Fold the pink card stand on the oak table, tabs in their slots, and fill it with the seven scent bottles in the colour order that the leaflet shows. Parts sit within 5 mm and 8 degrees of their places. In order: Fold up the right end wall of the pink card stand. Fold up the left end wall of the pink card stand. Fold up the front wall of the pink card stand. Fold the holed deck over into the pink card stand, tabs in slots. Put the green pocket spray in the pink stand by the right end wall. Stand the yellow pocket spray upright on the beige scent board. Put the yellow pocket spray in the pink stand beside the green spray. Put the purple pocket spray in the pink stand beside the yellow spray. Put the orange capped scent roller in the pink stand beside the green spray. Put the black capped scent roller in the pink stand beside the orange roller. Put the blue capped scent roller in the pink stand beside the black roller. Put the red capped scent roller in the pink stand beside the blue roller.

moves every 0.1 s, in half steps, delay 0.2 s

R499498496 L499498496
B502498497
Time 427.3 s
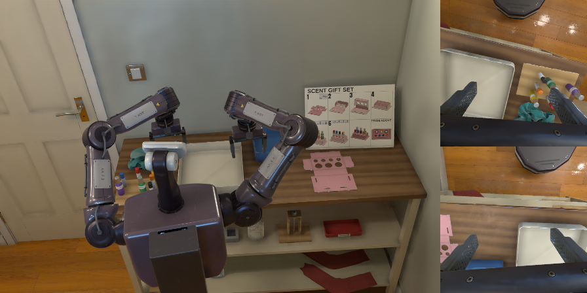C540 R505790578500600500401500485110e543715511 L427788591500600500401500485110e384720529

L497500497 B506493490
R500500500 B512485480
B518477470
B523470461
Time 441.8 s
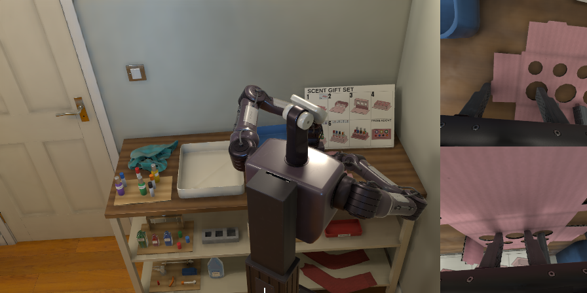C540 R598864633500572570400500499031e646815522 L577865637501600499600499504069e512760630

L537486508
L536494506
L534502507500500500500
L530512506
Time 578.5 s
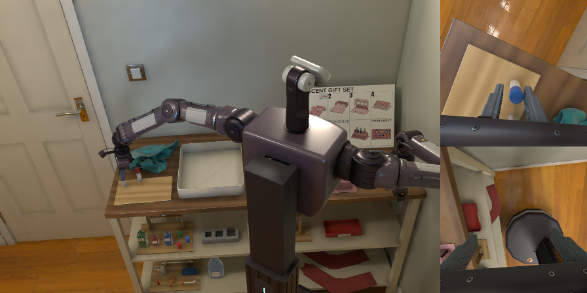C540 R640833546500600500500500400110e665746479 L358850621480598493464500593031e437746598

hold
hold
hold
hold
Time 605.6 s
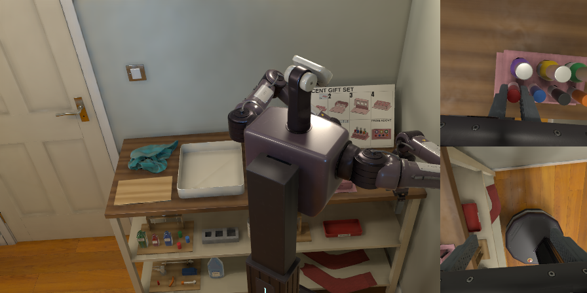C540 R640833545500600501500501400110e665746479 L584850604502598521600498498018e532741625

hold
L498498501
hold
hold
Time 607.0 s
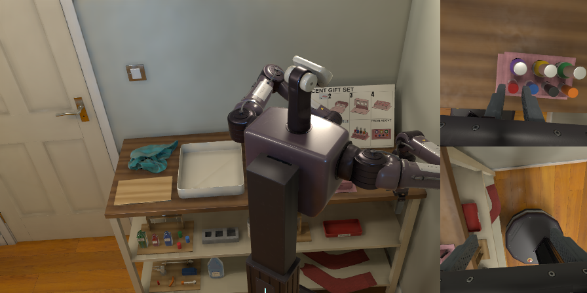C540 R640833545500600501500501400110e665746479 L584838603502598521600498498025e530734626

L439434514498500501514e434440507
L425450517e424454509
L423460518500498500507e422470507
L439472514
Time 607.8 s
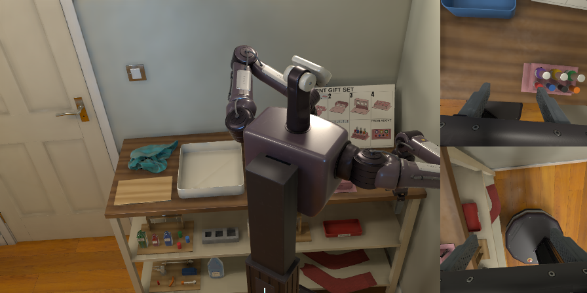C540 R640833545500600501500501400110e665746479 L563814609503598521600497499070e505714628

hold
hold
hold
hold
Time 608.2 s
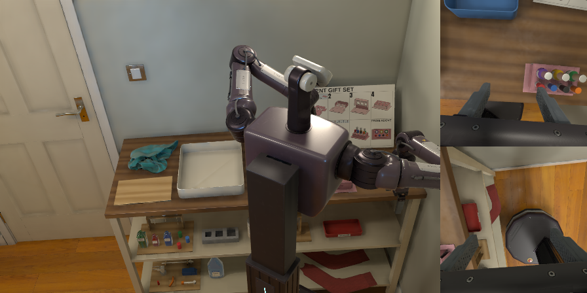C540 R640833545500600501500501400110e665746479 L563813609502598521600498499070e504714628

hold
hold
hold
hold
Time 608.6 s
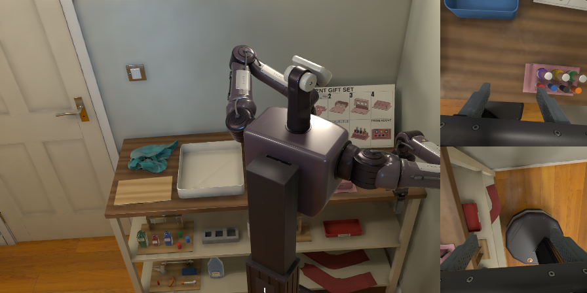C540 R640833545500600501500501400110e665746479 L563813609502598521600498499070e504714628

hold
hold
hold
hold
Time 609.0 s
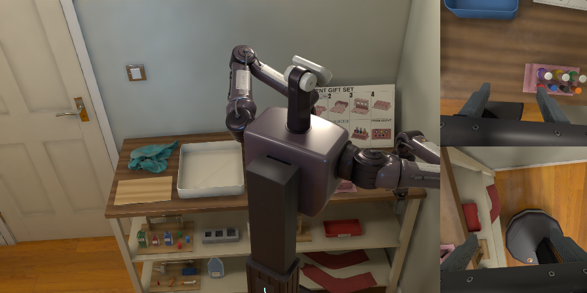C540 R640833545500600501500501400110e665746479 L563813609502598521600498499070e504714628

done
